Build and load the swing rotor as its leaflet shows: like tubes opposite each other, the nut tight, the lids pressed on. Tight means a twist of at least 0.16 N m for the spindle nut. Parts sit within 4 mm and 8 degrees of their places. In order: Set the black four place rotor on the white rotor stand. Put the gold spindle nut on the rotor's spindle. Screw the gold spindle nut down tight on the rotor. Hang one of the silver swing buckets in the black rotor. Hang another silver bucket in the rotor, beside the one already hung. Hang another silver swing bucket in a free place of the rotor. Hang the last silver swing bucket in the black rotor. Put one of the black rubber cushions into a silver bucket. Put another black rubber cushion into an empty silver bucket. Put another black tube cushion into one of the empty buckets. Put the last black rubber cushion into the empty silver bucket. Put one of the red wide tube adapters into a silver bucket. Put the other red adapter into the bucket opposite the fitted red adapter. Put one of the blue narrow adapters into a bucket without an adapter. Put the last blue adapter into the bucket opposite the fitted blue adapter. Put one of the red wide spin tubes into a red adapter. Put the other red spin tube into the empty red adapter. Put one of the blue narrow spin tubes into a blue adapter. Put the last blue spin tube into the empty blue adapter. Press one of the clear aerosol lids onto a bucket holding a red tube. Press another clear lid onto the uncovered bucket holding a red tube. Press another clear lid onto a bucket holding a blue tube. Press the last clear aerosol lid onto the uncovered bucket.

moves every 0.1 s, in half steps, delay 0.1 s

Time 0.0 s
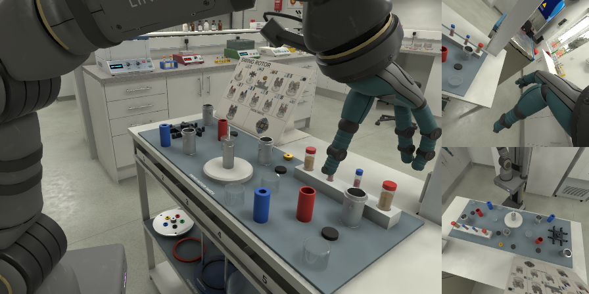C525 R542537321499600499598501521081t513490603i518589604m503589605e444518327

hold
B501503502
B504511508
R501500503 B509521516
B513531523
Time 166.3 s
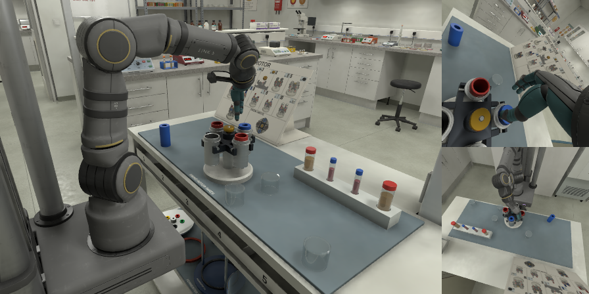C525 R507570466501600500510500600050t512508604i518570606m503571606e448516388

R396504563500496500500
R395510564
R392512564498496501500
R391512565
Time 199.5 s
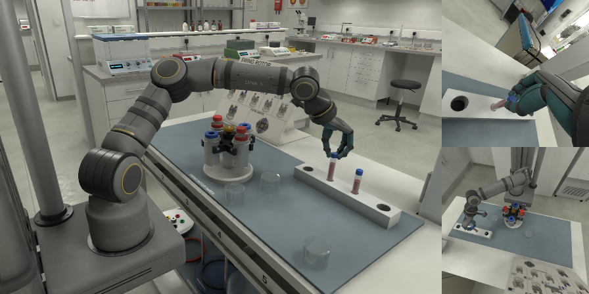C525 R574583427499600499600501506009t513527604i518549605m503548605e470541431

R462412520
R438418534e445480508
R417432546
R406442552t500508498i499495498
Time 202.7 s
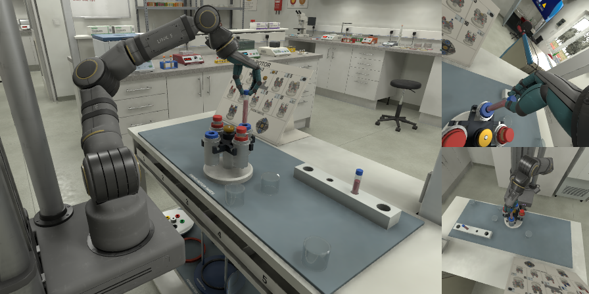C525 R518554459502600498600498506009t513527603i517549605m504548605e422543436

R502514499
R502514499
R502510499
hold
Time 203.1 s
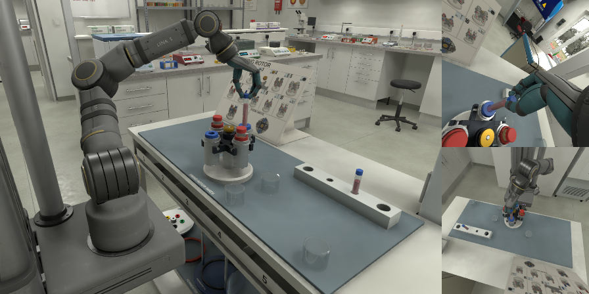C525 R518557459502600498600498506009t513527603i517549605m504548605e421544436

hold
hold
R502518499
R502540499
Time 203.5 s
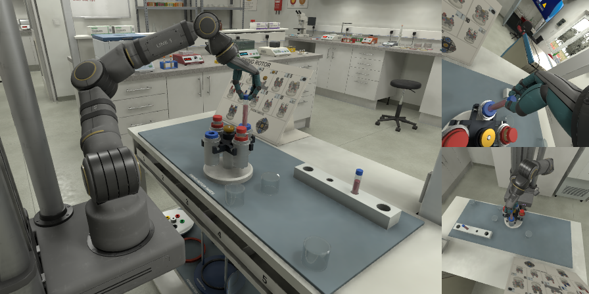C525 R518558459502600498600498506009t513527603i517549605m504548605e421544437

R502558499
R502562499
R502556499
R503546497t500507498i500496498m500497498
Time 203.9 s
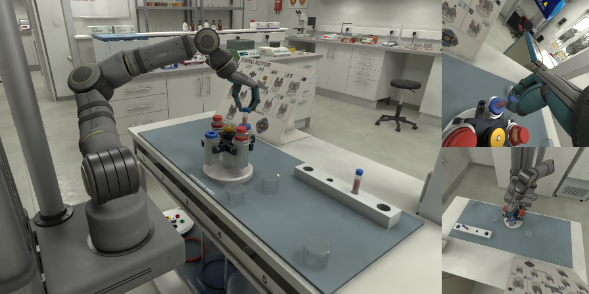C525 R518569459502600498600498506009t513527603i517549605m504548605e417547437

R503532497t500502500i500499500m500499500
R503520497t500499500i500501500m500501500
R503510500t500499500i500501500m500501500
Rt500498500i500502500m500502500
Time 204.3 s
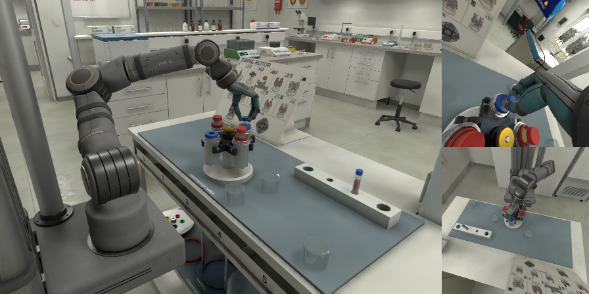C525 R518573459502600498600498506012t513525604i517550605m504549605e416548437

Rt500498500i500503500m500503500
Rt500494500i500507500m500507500
Rt500494500i500507500m500509500
Rt500496500i500506500
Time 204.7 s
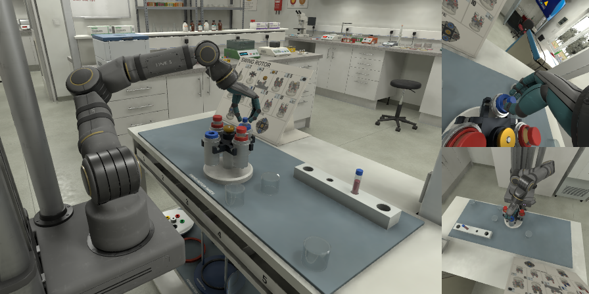C525 R518574459502600498600498506023t513521604i518556605m504556605e416548438

R502498499
R502484499
R503464497t500500501
R522456485e522486502
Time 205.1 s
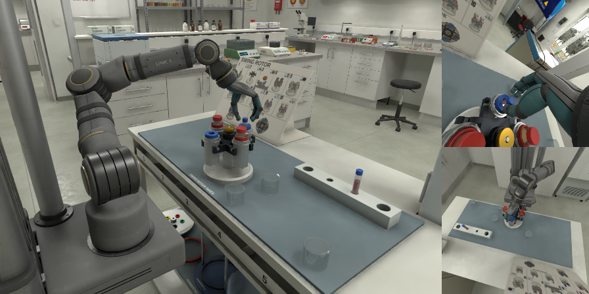C525 R518571459502600498600498506028t513519604i518559605m503560605e417548437

R545460469
R571476451
R586492438
R594506432
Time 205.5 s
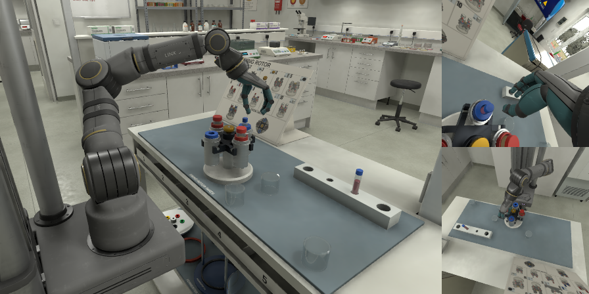C525 R529566452501600498600499506027t513519605i518559605m503560605e426542437

R599512431
R599516431501500502500e586476490
R599516431
R597516432
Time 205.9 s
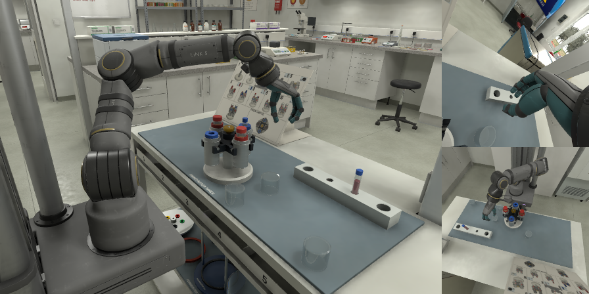C525 R547568439500600498600500506027t513519605i518559605m503560605e443537435

R597516432
R596516431
R594516432e595506475
R593516433502500499500e596514472
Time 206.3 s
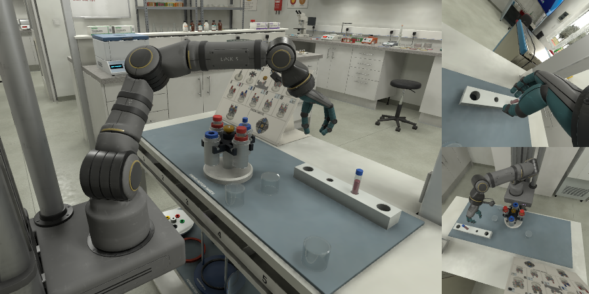C525 R565571426500600498600500506027t513519605i518559605m503560605e460535430

R591520435e596520469
R583524441501500502500
R572528450
R554530462
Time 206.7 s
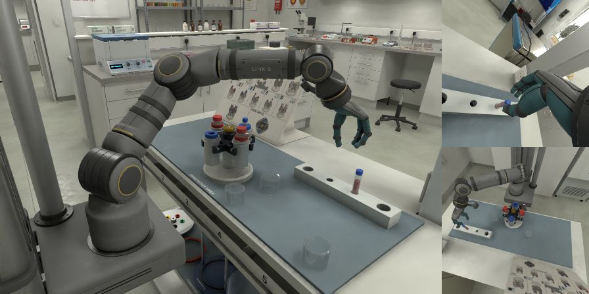C525 R580575415499600498600501506027t513519605i518559605m503560605e477540424

R537532473
R522526485
hold
hold
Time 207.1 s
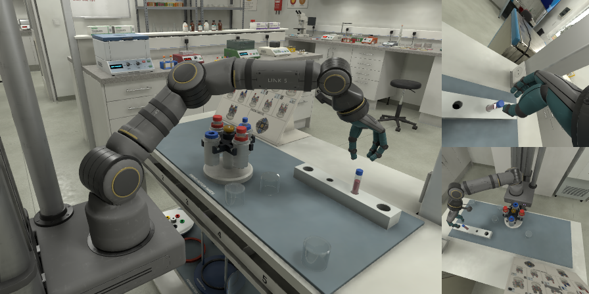C525 R586580412499600498600501506027t513519605i518559605m503560605e482542422

hold
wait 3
R497498500
hold
hold
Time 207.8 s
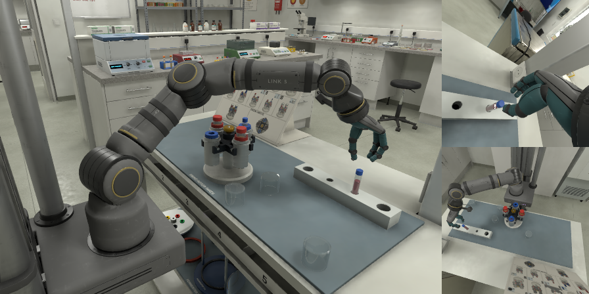C525 R585580412499600499600501506027t513519605i518559605m503560605e482542422

hold
R503518500
R504536499501500502500
R504546499
R502542499
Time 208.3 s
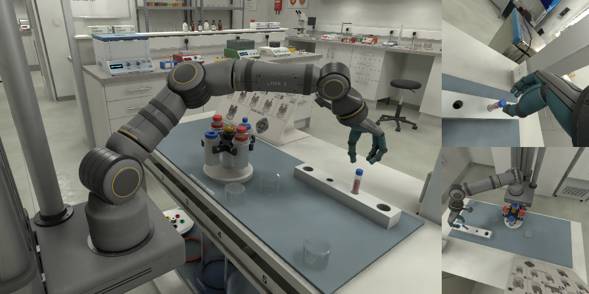C525 R586584412499600499600501506027t513519605i518559605m503560605e482543422

R500532500
R500522500t500504500i500499501m500497500
R502512499t500506500i500497501m500495500
R502506499t500506500i500496500m500495500e501506504
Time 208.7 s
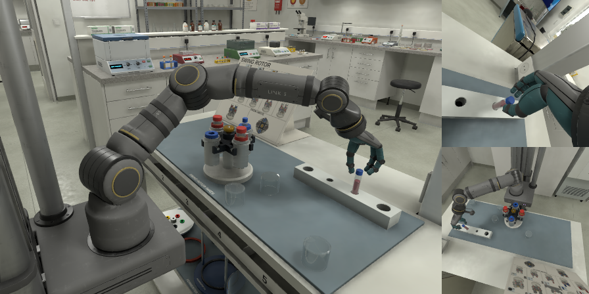C525 R586590412499600499600502506025t513521605i518559605m504558605e482544423

Rt500505500i500493500m500495500e499506506
Rt500505500i500493500m500495500
Rt500505500i500494500m500495500
Rt500505500i500494500m500494500
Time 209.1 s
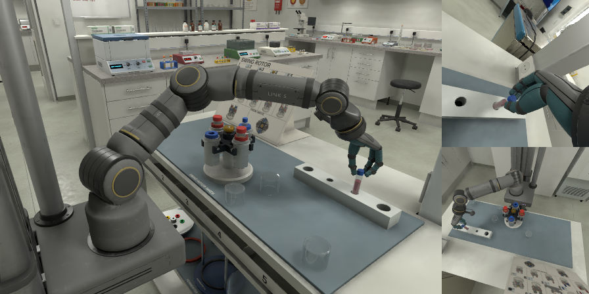C525 R586590412499600499600501506012t513527605i518552606m504552606e483544424

Rt500504499i500497499m500499500
Rt501509497i500494498m500499499
Rt501514495i500492497m500498498
R500496500m500497498
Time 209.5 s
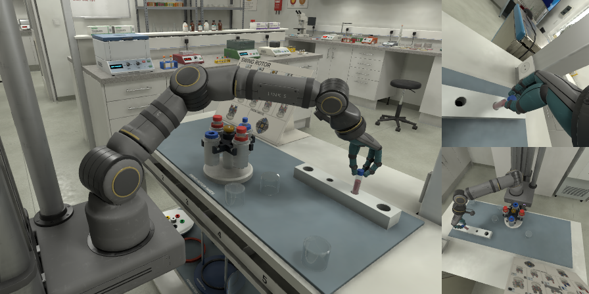C525 R586590412499600499600501506009t513529605i518550606m503551606e483544424

R500476500t501513496i499490497m500494498
R499450498
R493424501
R478410505
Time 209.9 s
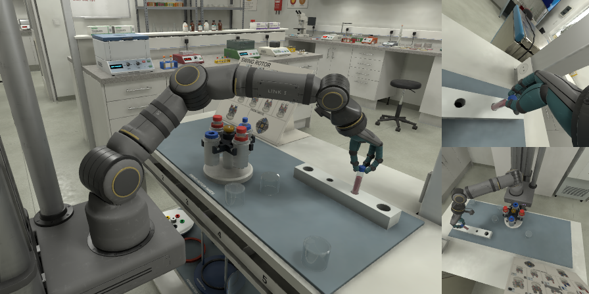C525 R586585412499600499600501506008t513529605i518549606m503550606e482542422

R451410516500502500500e455466508
R423418526e427460520
R401432533500504500500e403458526
R390442535e392462525
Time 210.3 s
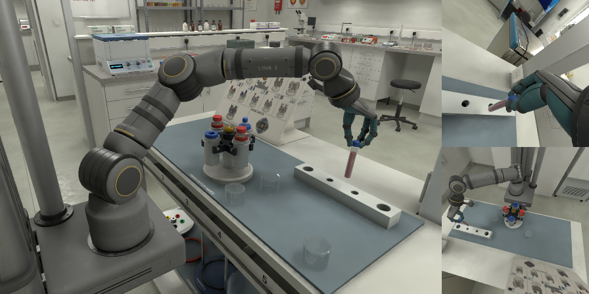C525 R575568415499600499600501505008t513529605i518549606m503550606e470535425

R386450537e389472522
R386452540500502503500e391484521
R386454540e395496520
R388454539500504503500
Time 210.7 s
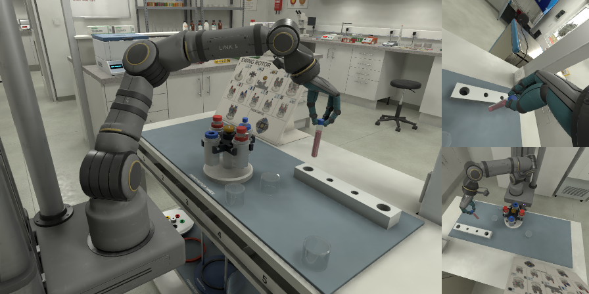C525 R554559422500600499600500504008t513529605i518549606m503550606e449531429

R388456536
R388456536
R386456537500502503500
R388456539500504503500
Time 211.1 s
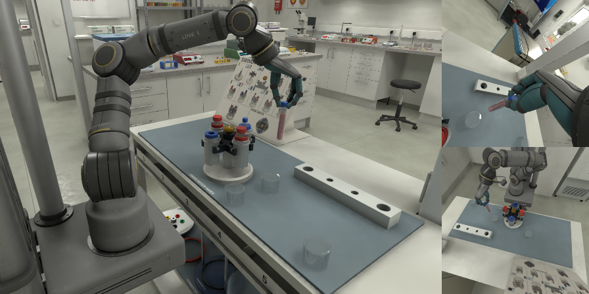C525 R533550429499600500600501502008t513529605i518549606m503550606e432535432

R388456539
R388458539500502500500
R385470539500502500500
R389488538e434550507
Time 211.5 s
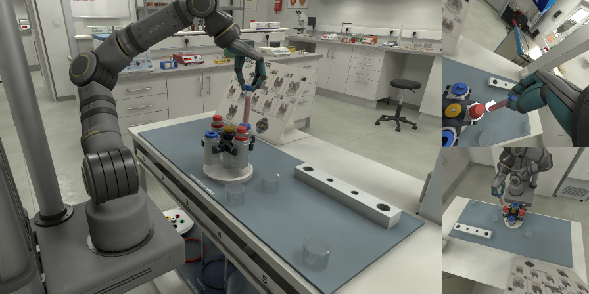C525 R512542437500600500600500500007t513529605i518549606m503550606e417541433

R410518531500504503500e441554506
R435544524e448556506
R464556513
R484552505
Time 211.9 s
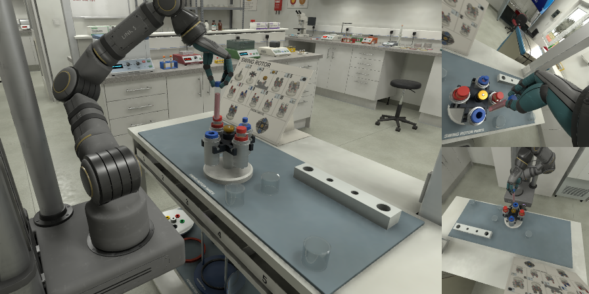C525 R496547442500600500600500498007t513529605i518549606m503550606e407552434

R497532500
R502514499
hold
hold
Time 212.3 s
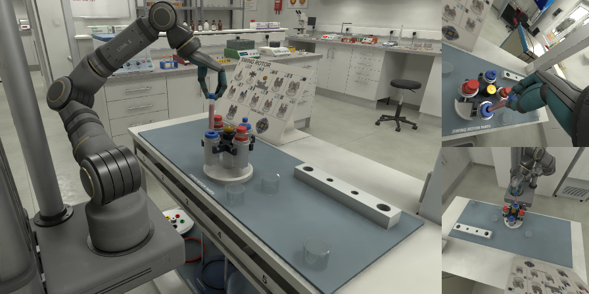C525 R494552443499600500600501498007t513529605i518549606m503550606e405554434

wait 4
R504500499
hold
Rt502513495m501495497
hold
hold
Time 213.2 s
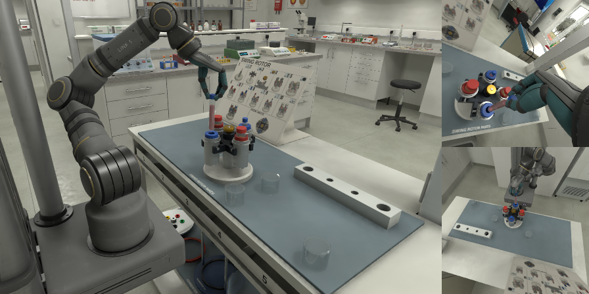C525 R494552443499600499600501498007t513529605i518549606m503550605e405554434

R502502499
R499506498500502497500
R497510497501502494500
R499512498501500494500
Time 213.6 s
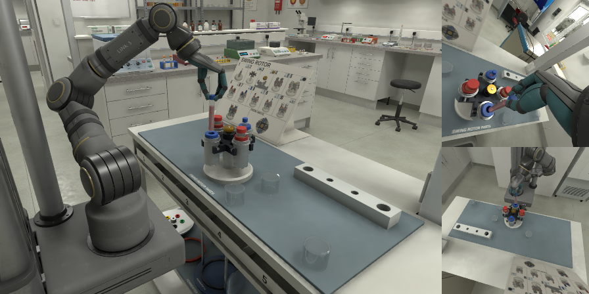C525 R494553442501600500600499497007t513529604i518549606m503550605e404556434

R502512499
R502512499
R502514499
R503514497
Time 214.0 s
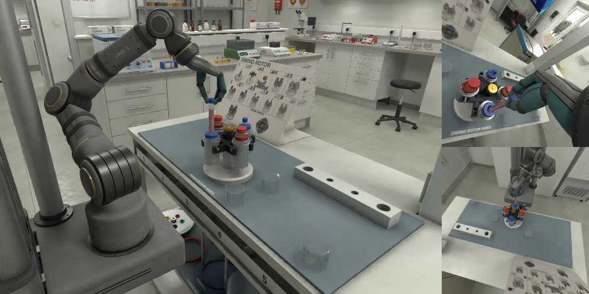C525 R494556442502600500600498498007t513529604i518549606m503550605e403558434

R504510499
hold
hold
hold
R502520499
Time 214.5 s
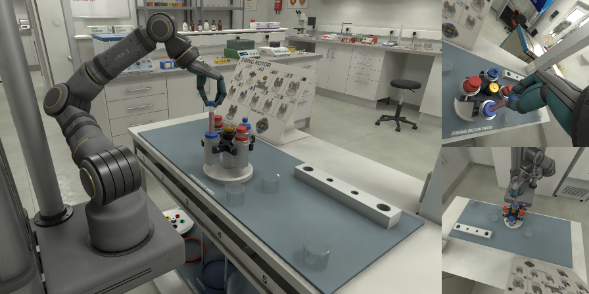C525 R494557442502600500600498498007t513529604i518549606m503550605e402558434

R502542499
R502558499
R502562499
R502556499
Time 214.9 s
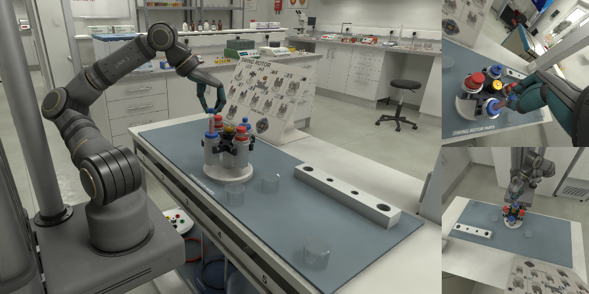C525 R494565442502600500600498498007t513529604i518549606m503550605e399563433

R502546499t501510497i499493497m500496498
R502532499t500503499i500498499m500499499
R503520500t500499500i500501500m500501500
Rt500499500i500501500m500501500
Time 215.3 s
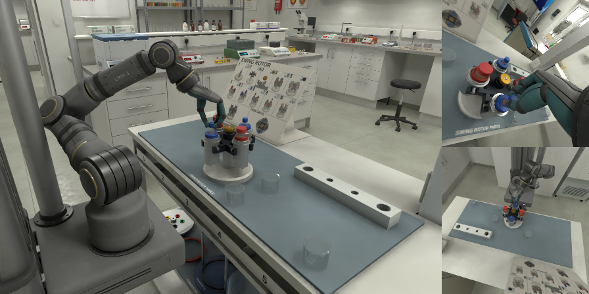C525 R494573442502600500600498498009t513529605i518549606m503551605e397567432

Rt500498500i500502500m500502500
R502500499t500498500i500502500m500503500
Rt500494500i500507500m500506500
Rt500492500i500509500m500508500
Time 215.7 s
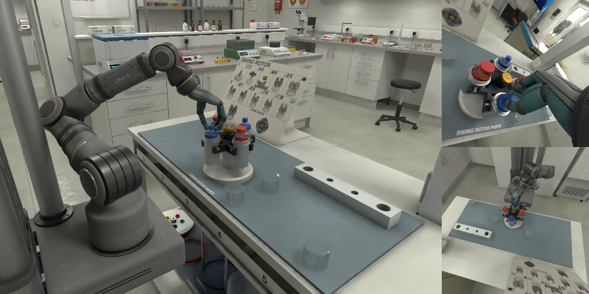C525 R494574443502600500600498498014t513526605i518552606m503553605e397567432

Rm500505500
hold
Ri499501500
R503490497
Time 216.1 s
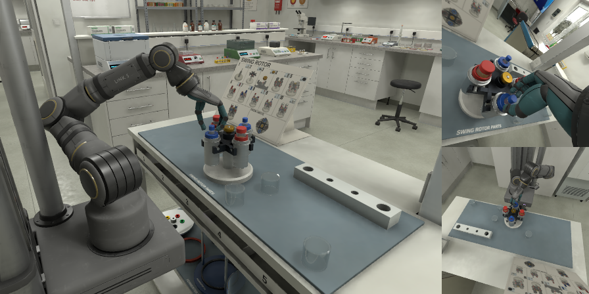C525 R494574443502600500600498498028t513519605i518560606m503559605e397567432

R503470497
R518452493500496500500t500495500i500504500m501505500
R537444486498488501500t500490500i500510500m501511500
R567456475500478503500t500485500i500515500m500515500
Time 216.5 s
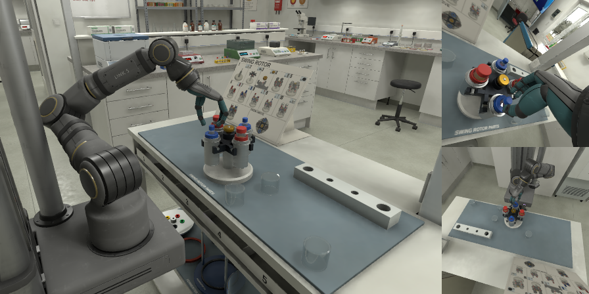C525 R495568442502600500600498499032t513517605i518562606m503562605e400561433

R589480464500474503500t500485500i500514500m500514500e561416502
R605504459500472500500t500490500e571416499
R610520458500472500500
R607534458500470500500
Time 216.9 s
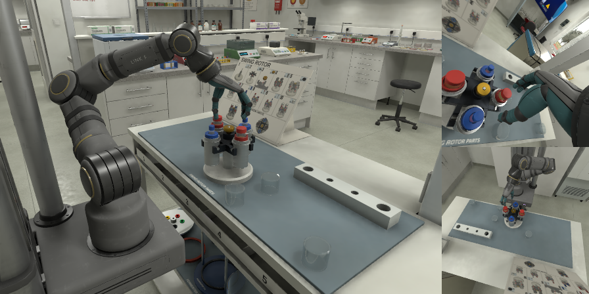C525 R511565436500600499599500516063t513501605i518577606m503577605e413544433

R598550460500470500500
R586566464500472500500
R570582472500472500500
R551588480500472500500
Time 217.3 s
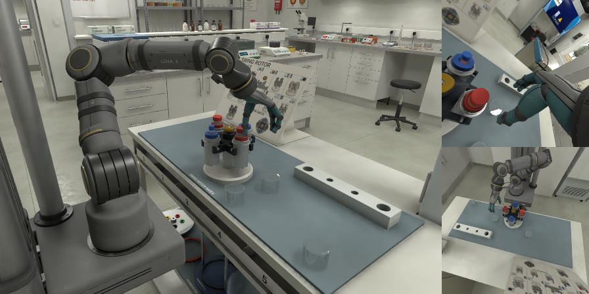C525 R529574429499600499594501534065t513500605i518578606m504578605e429530426

R533588487499472498500
R517576492499474498500
R507564497500476500500
R502544499500482500500
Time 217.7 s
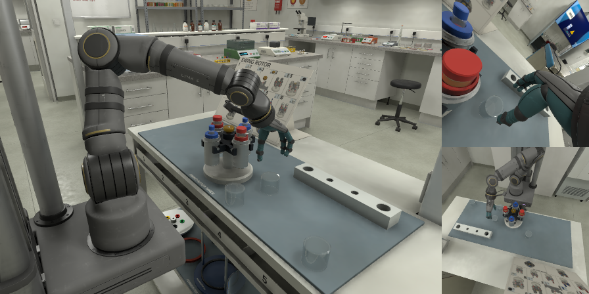C525 R534590427499600498586501551065t513500605i518578606m504578605e439523416

hold
hold
R503500500
hold
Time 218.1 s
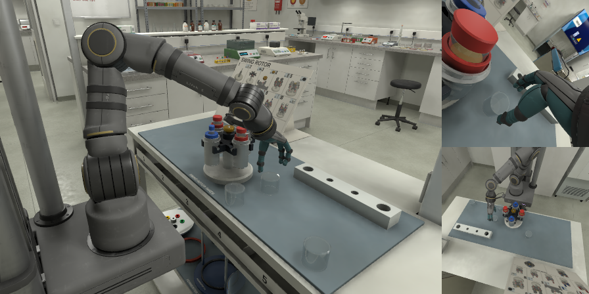C525 R534594427499600498583501556065t513500605i518578606m504578605e440522414

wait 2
R500500500
R500502500
R500516503
R498532504
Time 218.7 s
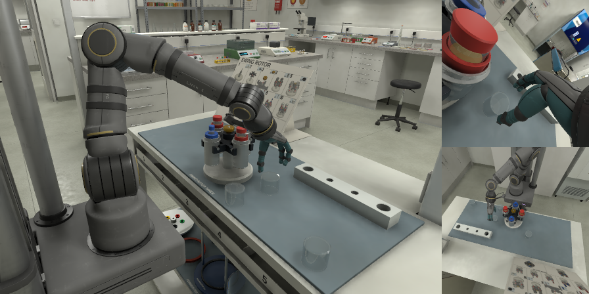C525 R534594427500600498583501555065t513500605i518578606m504578605e441522414

R498542504
R500540503
R501530502
R502520499t500502500i500499500m500497500
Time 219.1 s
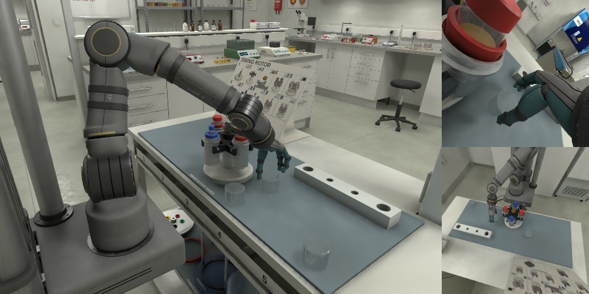C525 R534602427499600498583501555065t513500605i518578606m504578605e444520411

R502512499t500507500i500494500m500492500
Rt500511500i500490500m500488500
R503502500t500511500i500490500m500488500
Rt500510500i500490500m500495500
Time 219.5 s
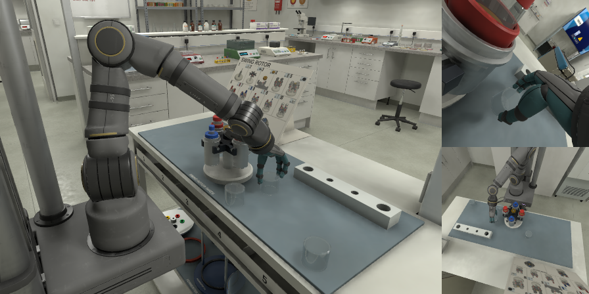C525 R534604427499600498583501555049t513508605i518570606m504569605e445520410

Rt500499500i500501500m500500499
Rt500506499i500498499m500498499
Rt501514498i500494499m500495499
R502496499t501519497i500489498m500493499
R500480500
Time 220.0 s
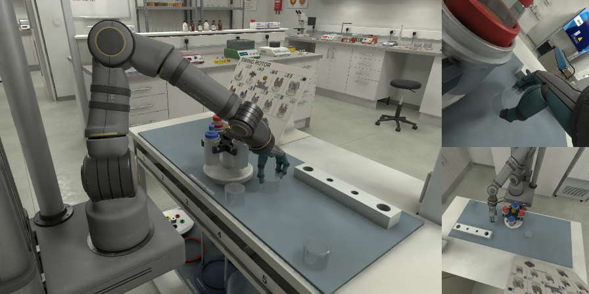C525 R534604427499600498583501555044t513511604i518568605m503567605e445520410

R500458500t501519497i499487498m500490498
R501432502
R501412502
R500396500
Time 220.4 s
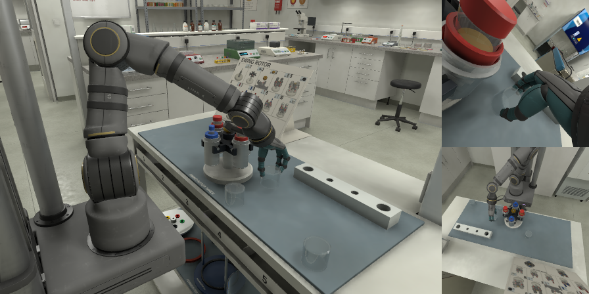C525 R534595428500600498583501555043t513511604i518566605m503566605e440522414

R500388500
R497384503
R489384506t500520496
R473392517
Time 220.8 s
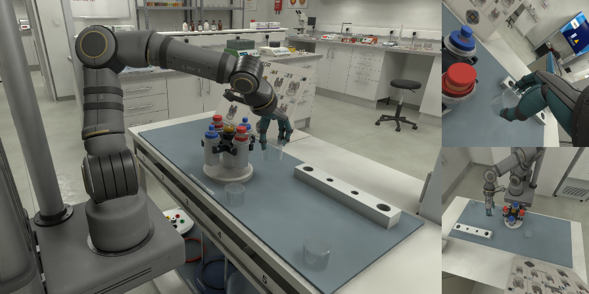C525 R533574428500600498583501555043t513511604i517566605m503566605e435524418

R453406528
R433438541
R421470545
R429508542
